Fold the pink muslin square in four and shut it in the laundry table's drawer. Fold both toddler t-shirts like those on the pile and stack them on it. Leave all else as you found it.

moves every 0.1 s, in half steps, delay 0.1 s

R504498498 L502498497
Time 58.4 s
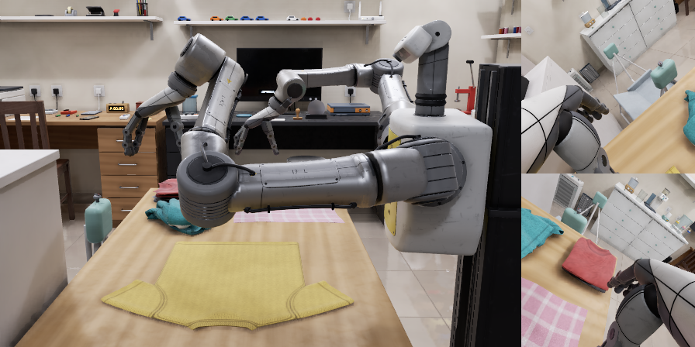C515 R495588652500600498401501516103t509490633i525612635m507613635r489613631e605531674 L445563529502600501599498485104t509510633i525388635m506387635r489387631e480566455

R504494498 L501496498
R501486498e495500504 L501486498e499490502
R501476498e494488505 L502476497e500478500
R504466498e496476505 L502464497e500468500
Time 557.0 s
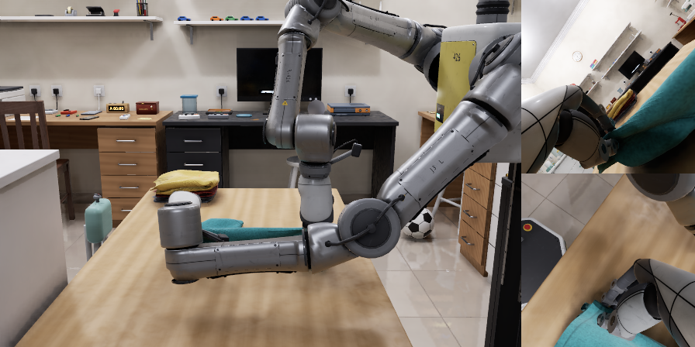C515 R533609509507576564494565424000t517544634i525559635m507560635r489554631e532485554 L458608515478575562496563422001t518456633i525439635m506438635r489444632e549584459

R502526484t501512495 L502522481503500500500t500491497
R502524484503498500500t501513495i498492497m499495498e497538488 L502520484503500500500t500491496
R499522484t501513495e495542491 L502522484503500500500t500491496
R501520486502500501500t501513495e494540495 L501518486t500491497
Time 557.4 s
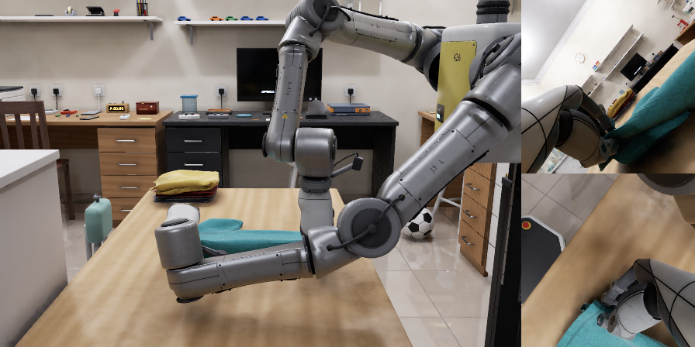C515 R533615505507574567495567426000t517544634i525559635m506560635r489554631e533492549 L458613511478574564496565424001t518456633i525439635m506438635r489444632e549584458

R501516488502500501500t501513495e495536496 L501516488t500490497
R503514490t501513495e496532499 L502512491500500500500t500490497
R501510488t501513495e496530499 L502510491t500490497
R502508491t501513495e496524502 L502506491t500491496
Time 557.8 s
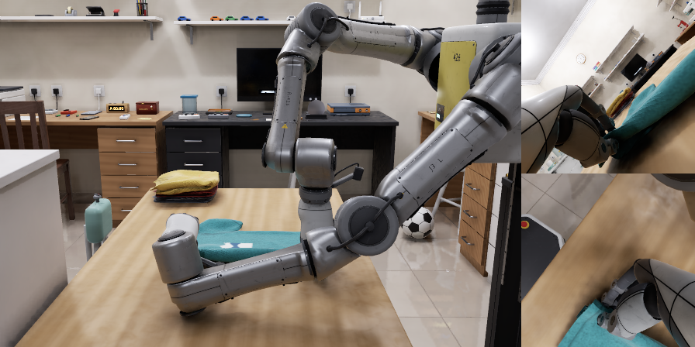C515 R533618503507574567495568427000t517544634i524559635m506559635r489554631e532499548 L458617509478573565496566425001t518455633i525439635m506438635r489444632e548582458

R501506496t501513495e497520500 L503504492t500491496
R501502498t501513495e498512503 L502500497t500491496
Rt501513495 Lt500490497
Rt501513495 L503498502t500490497
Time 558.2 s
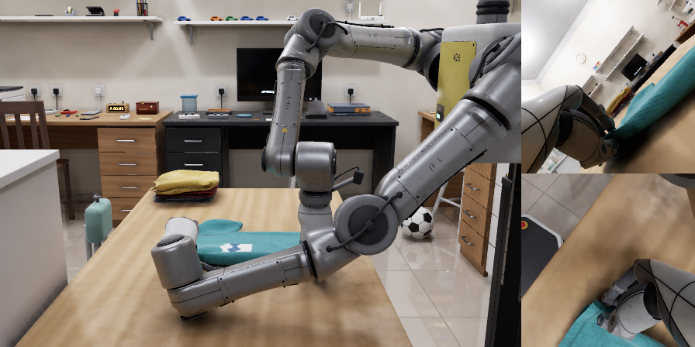C515 R533620501507574567495568426000t517544634i524559635m506559635r489554631e532502548 L458618507478573565496566425001t518456632i525439635m506438635r489444632e547582458

Rt501513495 Lt500490497
Rt501513495 Lt500491497
Rt501513495 Lt500491496
Rt501513495 Lt500491496
Rt501513495 Lt500491496
Rt501513495 Lt500490497
Rt501513495 Lt500490497
Rt501513495 Lt500490497
Rt501513495 Lt500491497
Rt501512496i499492497 L503496502t500491497
R503496502t500506498i500496498m500498499r500503501 L504494505t500496499i499505499m500503499r500498500
R504494505t499499500i500501500m500502500r500507500 L505492506t499504501i499499500m500499500r500493500
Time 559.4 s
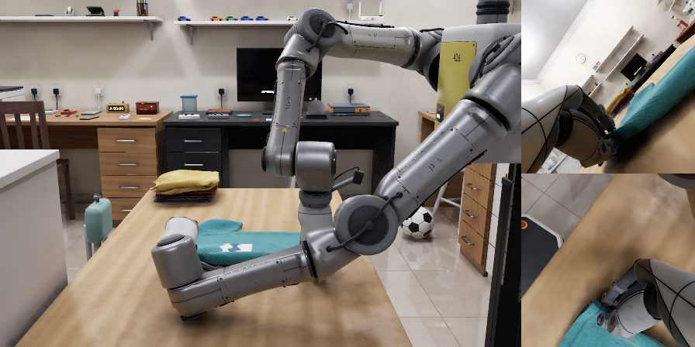C515 R533620501507574567495568426000t517543634i525559635m506559635r489554631e532502548 L458618507478573565496565425001t518456633i525439635m506438635r489444632e547582458

R504494508499500502500t499493500i500506500m500506500r500509500 L504490508499500502500t499508501i499496500m501497500r500491500
R504492508497500500500t499495501i500503500m500503500r500506500 L502490507t499507501i500497500r500494500
R502492507t499493500i500505500m500505500r500506500e499490504 L502492507497500500500t499509501i500494500m500495500r500494500
R502492507t499497500i500502500m500502500e500494500 L502492507t499503500i500498500m500498500r500498500
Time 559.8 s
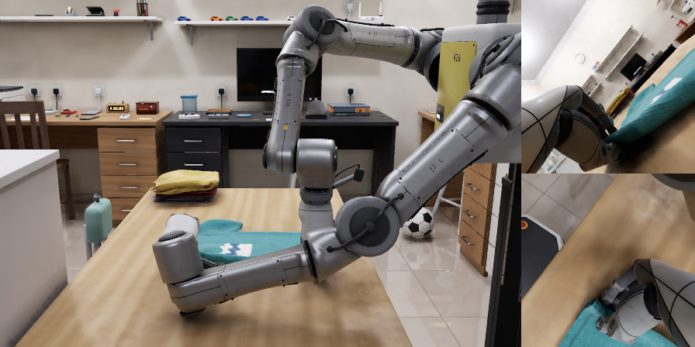C515 R533618502506575566495567426009t516538634i525563635m506564635r489563631e531500549 L458617508478574564496565424011t516463634i525436635m507435635r489435631e548583458

Rt499495500i500505500m500505500r500506500 Lt499505500i500495500m500496500r500495500
R502496504t499494500i500507500m500506500r500507500 Lt499505500i500495500m500495500r500495500
Lt499504500
R502498501499500502500
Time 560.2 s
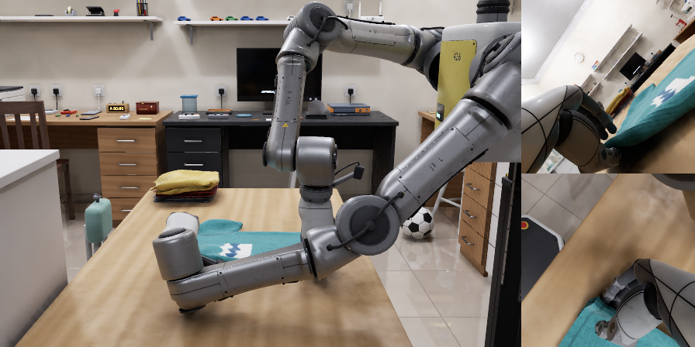C515 R533618503506574566495567426021t515532634i525570635m506570635r489570631e531499549 L458616509478574564496564424023t515469634i525430635m507430635r489429631e548582458

R501496496497500500500 L502494497r500499500
R501494488497500500500 L501492488497500500500
R501492483497500500500 L501490483494500501500
R500490477494500501500 L502490478494500501500
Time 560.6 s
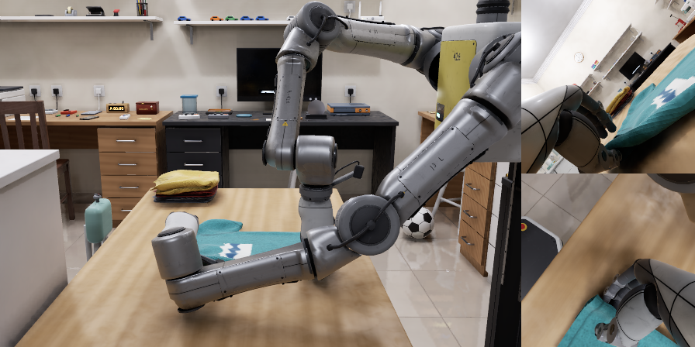C515 R533617501506575565495566425025t515530634i525572635m506571635r489572631e532498549 L458616507478575563496563423026t515470634i525428635m507428635r489428631e548582457

R501488476492500501500 L502488474494500501500
R502486478492500501500 L501486476492500501500
R501486483492500501500 L502484481492500501500
R501484488490500500500t500498500i500502500m500502500r500502500 L501484488490500500500t500502500i500498500m500498500r500498500e495494494
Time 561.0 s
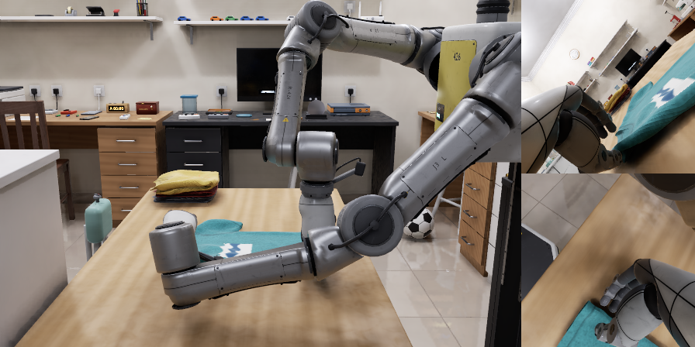C515 R533615496506579561494562421025t515530634i525572635m506571635r489572631e532498548 L458613502478578559495559420026t515470634i525428635m507428635r489428631e548581453

R501480493487500500500 L501478493488500499500
R502474497483502502500t500497500i500502500m500503500r500502500 L501472496484502498500t500503500i500498500m500498500r500498500
R503466500480502502500t500497500i500502500r500502500e493468532 L502466497480502497500i500498500m500498500r500498500
R503462500479500501500t499497500i500502500m500503500r500503500e493466535 L503460500478504496500t500502500i500498500m500498500r500498500
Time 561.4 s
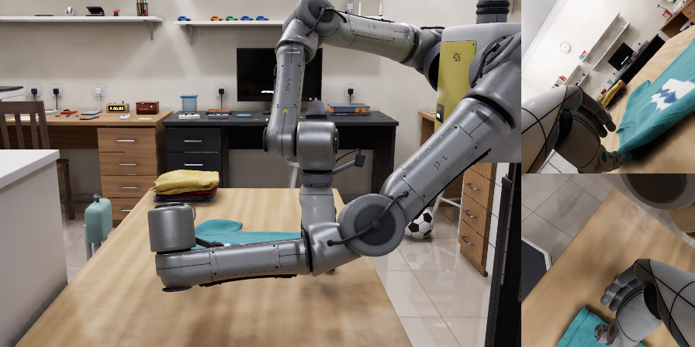C515 R533610493505585553493553415030t515528634i525574635m506574635r489574631e531494552 L457609499479584551496551414030t515473634i525426635m507426635r489426632e548580450

R502462501477500500500t499497500i500503500r500503500e492468539 L500458500477504494500t500503500i500497500m500497500r500497500
R500466503479500501500m500503500 L500462500478504496500
R500472503482500501500t500497500i500503500m500503500r500503500 L500470500482502496500t499503500i500497500m500497500r500497500
R502480501487500500500r500502500 L502478501487502497500
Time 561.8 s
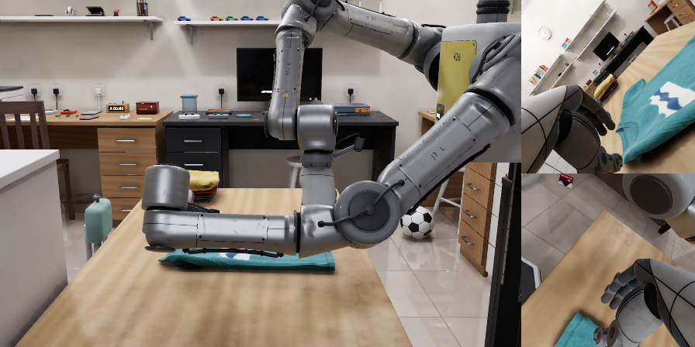C515 R532603492504592539493539408036t514525634i525577635m506577635r489578631e530485559 L457602498483591537495536407036t514475634i525423635m507423635r489423632e545575446

R502488501
Lt500501500
R502498501500500500500
hold
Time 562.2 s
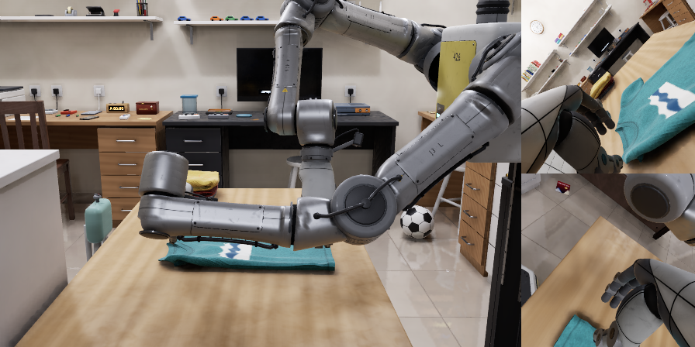C515 R532601492504594535493535407039t514523634i525579635m506579635r489579631e530484562 L457600498484593533495532406039t514477634i525422635m507421635r489421632e543572446

R501498508 L506496499i500499500
R500494526497500500500 L509492495498500499500
R497490543494500501500t500499500i500501500m500501500r500501500 L513486490496498499500t500501500m500499500r500499500
R493488558492502501500e493478551 L515484487494498498500
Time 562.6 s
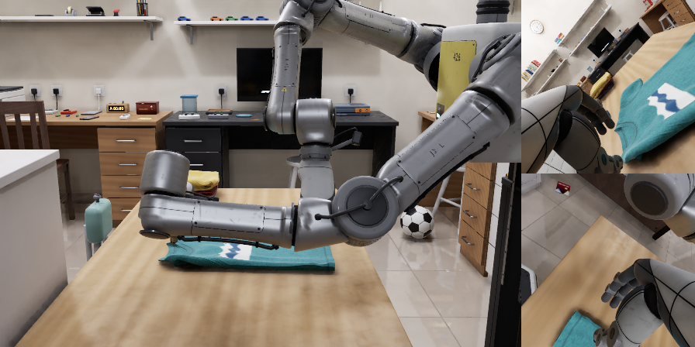C515 R532600495504594534493534406040t514523634i525579635m506579635r489579631e529483564 L458599497484593532495532405040t514477634i525421635m507421635r489421632e544572445

R493486568490502500500t500499500e498470554 L518484481494498498500t500501500m500499500
R491484574490502500500e497472569 L518482476494498498500
R489484575490500500500t500499500i500501500r500501500e494484582 L520482478494498498500t500501500i500499500m500499500r500499500
R488482577490500500500e492494595 L522482479492498497500
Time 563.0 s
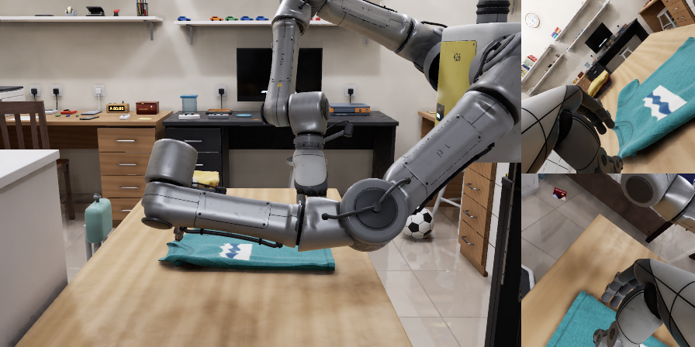C515 R530597509504596527492527404041t514522634i525580635m506580635r489580631e529476575 L461596492485595528497527404041t514478634i525421635m507420635r489420632e546573440

R487482576489502501500t500499500m500501500e492506608 L525482481492500497500t500501500i500499500m500499500
R485484575489502501500t500499500 L528482484492500497500
R486488570492500501500t500499500r500501500 L529488485492498497500t500501500i500499500m500499500r500499500
R485490562493500499500 L531492489494498498500
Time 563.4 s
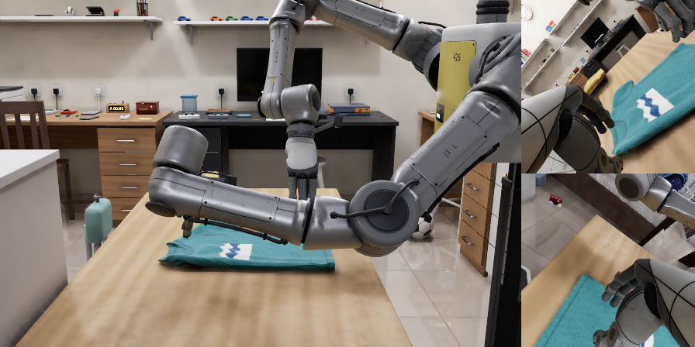C515 R526594524503598518491519402043t514521634i525581635m506581635r489581631e529474596 L467593488487597522498522402043t514479634i525420635m507419635r489419632e548572435

R482494552492500501500t500499500i500501500m500501500 L532494495494500498500t500501500
R476496547492500501500 L536496503494502498500
R470498545492502501500t500499500i500501500r500501500 L541498506495500496500t500501500i500499500m500499500r500499500
R461500543490502503500 L547496511495500496500e519516495
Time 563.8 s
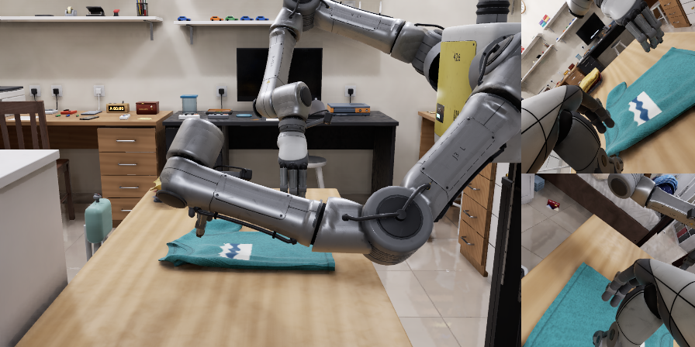C515 R521593535502599512491512401045t514520634i525581635m506582635r489582631e530480617 L474592487488598517499517402045t514480634i525419635m507419635r489418632e552574431

R457500542490500503500t500499500i500501500m500501500 L555496515495502496500t500501500r500499500
R451498543490500503500 L560498517495502496500t500501500
R448498543489500504500t500499500i500501500r500501500 L562500518495500496500t500501500i500499500m500499500r500499500
R445498538491500505500 L564498522495500496500
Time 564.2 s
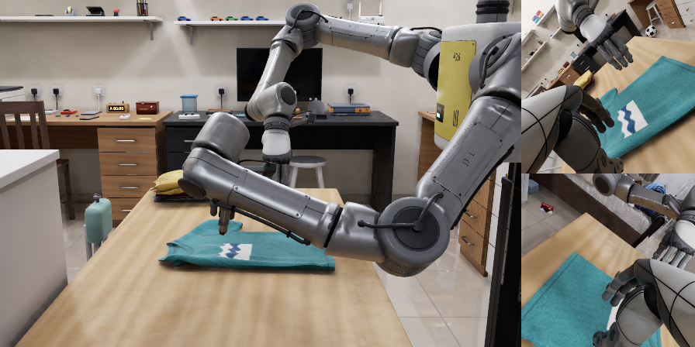C515 R511592544501600505491505401046t514520634i525582635m506583635r489583631e534492635 L485592489490599514499514401046t513480634i525418635m507418635r489417632e558577428

R444500533492500504500t500499500i500501500m500501500 L563498526496502495500t500501500
R443498527492500504500 L563500526496502495500
R446498521t500499500i500501500r500501500 L560500527496502495500t500501500i500499500m500499500r500499500e516518505
R451498515498500503500 L556498529496502495500t500501500
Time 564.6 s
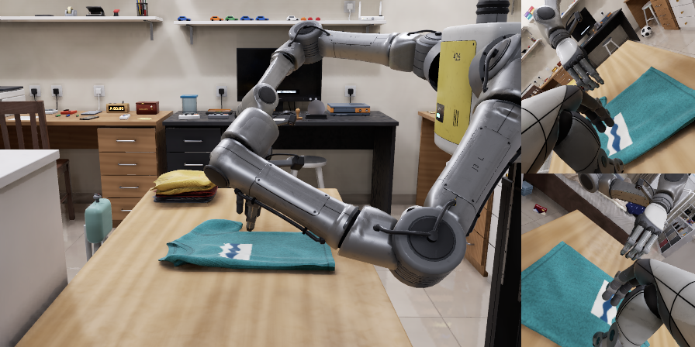C515 R498592550498600499491499400048t513519634i525583635m506583635r489583631e538503645 L498592495492599510499510401048t513481634i525417635m507417635r489417632e563581425

R454500507498500503500t500499500i500501500m500501500r500501500 L552498531496500495500t500501500i500499500r500499500
R454506500 L551502535
R454512494t500499500r500501500 L549508541497502498500t500501500i500499500m500499500r500499500
R452520490500500503500t500499500 L549516551497504498500
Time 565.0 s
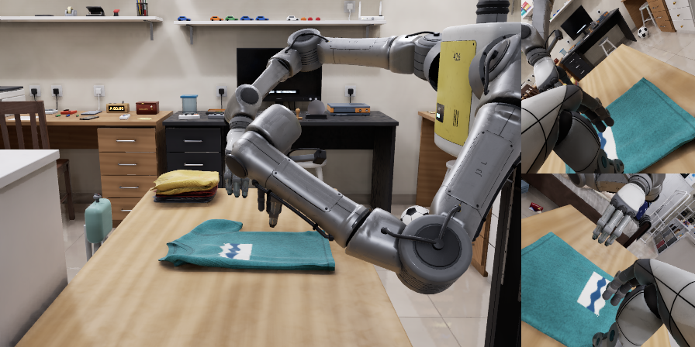C515 R488593551497600498491497400050t513518634i525584635m506584635r489584631e537509645 L509592502495600508499508400050t513482634i525416635m507416635r488416632e566584426

R450524489t500499500i500501500m500501500r500501500 L547522560498502496500t500501500i500499500r500499500
R451530487500498503500t500499500 L547530567498502496500t500501500
R451532485t500499500i500501500r500501500 L547536570498502496500t500501500i500499500m500499500r500499500
R452538483 L549538571498502496500
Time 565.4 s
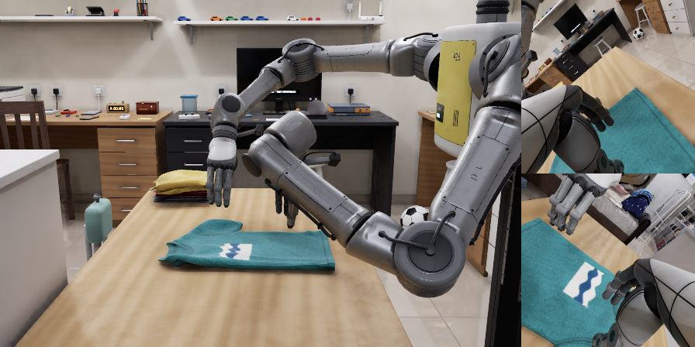C515 R477599549497600497492497400051t513517634i525585635m506585635r489585631e533516638 L519598515497600505498505400052t513483634i525415635m507415635r488415632e567588432

R452538483500498503500t500499500i500501500m500501500r500501500 L546538568497502498500t500501500i500499500r500499500
R458538482 L544538567497502498500e509528547
R461536482t500499500i500501500r500501500 L539538564500502497500t500501500i500499500m500499500r500499500e512528547
R467534484500500503500t500499500 L534532557500502497500t500501500e510522543
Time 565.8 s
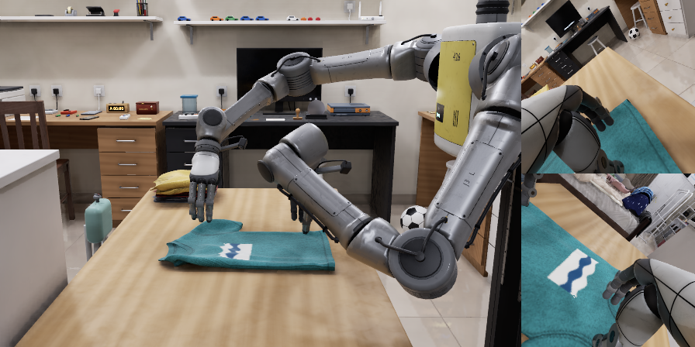C515 R467607545496600497493497400053t513516634i525586635m506586635r489586631e529526628 L528607529500600502497502400053t513484634i525414635m507414635r488414631e569594441

R470528487t500499500i500501500m500501500r500501500 L529528548498502499500t500501500i500499500r500499500
R477522490500500503500 L525522540
R486514492 L521514529500502500500
R494504495 L512506514
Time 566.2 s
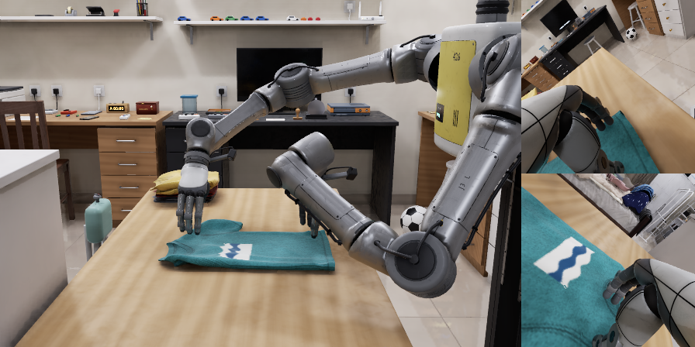C515 R460613543496600497494497400055t513516634i525586635m506587635r489587631e527533620 L534613539501600501495501400055t513484634i525414635m507413635r488413631e571598448

L505500504
hold
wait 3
L500500497
hold
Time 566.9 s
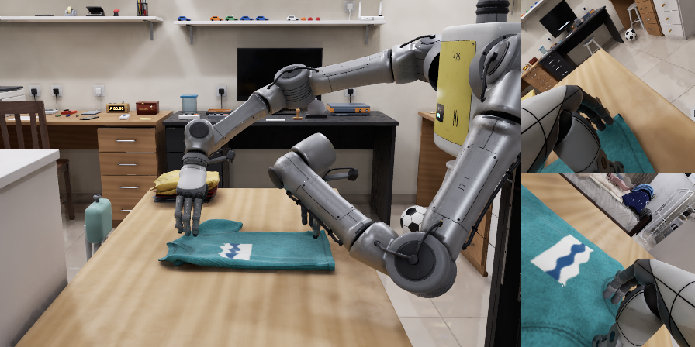C515 R460614542495600497494497400055t513516634i525586635m506587635r489587631e527534619 L535613540501600502495502400055t513485634i525414635m507413635r488413631e571598450

hold
hold
Le489492491
Le466468469
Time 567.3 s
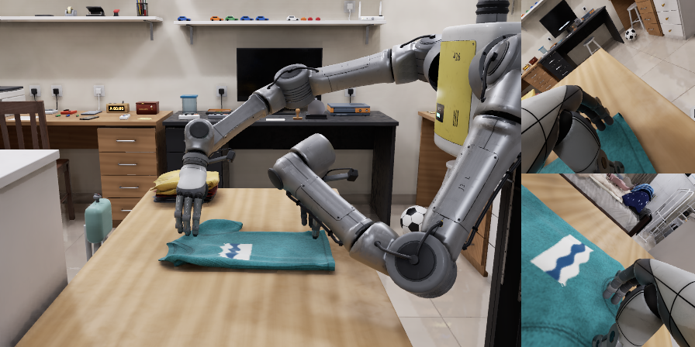C515 R460614542495600497494497400055t513516634i525586635m506587635r489587631e527534619 L534613540501600502495502400055t513485634i525414635m507413635r488413631e571598449

Le445446450
Le439434445
Le440430450
Le444428459
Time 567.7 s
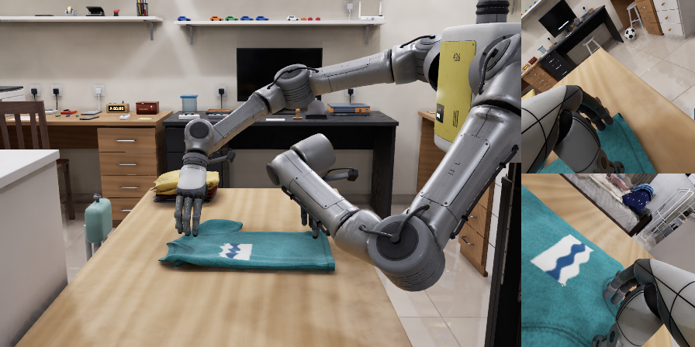C515 R460614542495600497494497400055t513516634i525586635m506587635r489587631e527534619 L534613540501600501495501400055t513485634i525413635m507413635r488413631e562589441

Le464450475
hold
hold
R503500500 L503500500
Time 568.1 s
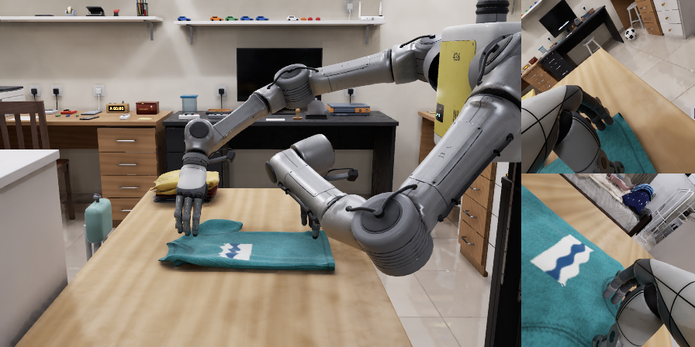C515 R460614542495600497494497400055t513516634i525586635m506587635r489587631e527534619 L534613540501600501495501400055t513485634i525413635m507413635r488413631e554578435

R502508501 L503508500
R502518501 L503516500
R503524500 L503524500
R504526501 L503526500
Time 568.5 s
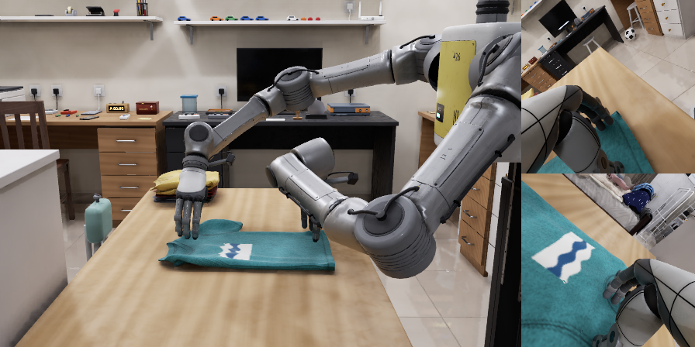C515 R460617542495600497494497400055t513516634i525586635m506587635r489587631e527536618 L534616540501600501495502400055t513485634i525413635m507413635r488413631e555579435

R503522502 L504522501
R503514502 L503516502
R504508501 L502508501
Rt500501500i500498500m500498500r500498500 Lt500498500i500502500m500502500r500502500
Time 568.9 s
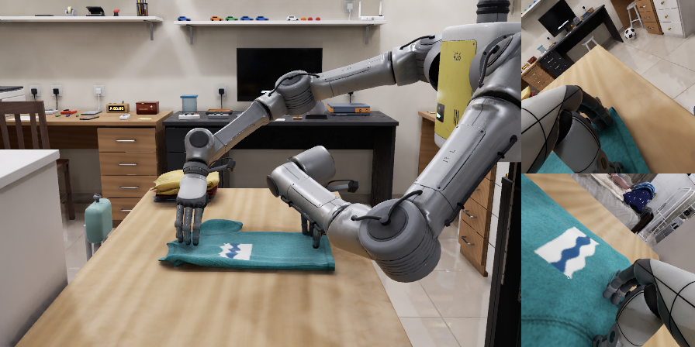C515 R460620542495600498494497400055t513516634i525586635m506587635r489587631e527539617 L535620540501600501495502400056t513486634i525413635m507413635r488413631e557581435

R503508500i500499500m500499500r500495500 L500506497i500501500m500501500r500505500
Rt500507500i499496500m500498500r500494500 L501506496t500493500i500504500m500502500r500506500
R504508498t501513499i499494499m500497499 L502506494t501487499i499506499m500503499
R505508494t501516498i499492499m500496499 L502506491t501484498i499508499m500505499r500503500
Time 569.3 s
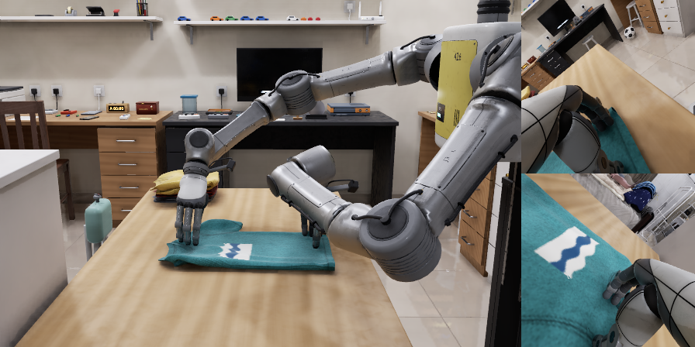C515 R460620542495600498493498400052t513516634i525585635m506585635r489582631e527539616 L535620539501600501495501400052t513483634i525416635m507415635r488418632e557581435

R504508488t501515498i500493499m500496499r500498500 L500506490t501485498i499507499m500505499r500503500
R503508487t500511499i500494500m500496500r500497500 L500504490t500489499i500506500m500505500r500504500
R503506487t500507499i500495500m500495500r500496500 L501504488t500492499i500506500m500505500r500505500
R504506488t500506499i500496500m500495500r500495500 L501504488t500494499i500506500m500505500r500505500
